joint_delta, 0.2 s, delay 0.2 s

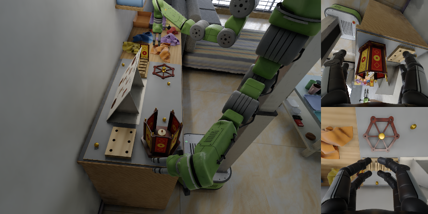R joints 33 5 65 39 126 140 3, 488 -457 1024, -1 1 -100, 1 100 1, 13, tips 18 -14 147, 18 15 147, -18 14 147, -18 -14 146. L joints 53 -9 79 29 136 158 -101, 383 435 1006, 11 -48 -87, 97 23 0, 126, tips 18 74 147, 18 -74 147, -18 -74 147, -18 74 147. Torso joints 818. Base. Camera 475 736 1645, -4 -68 -74, -100 -3 8

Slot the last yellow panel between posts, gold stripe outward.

R514767277367610331615499t500500500i500500500m500500500r500501500 L500499518487491511492500t500500500i500500500m500500500r500500500 T493 B500500500
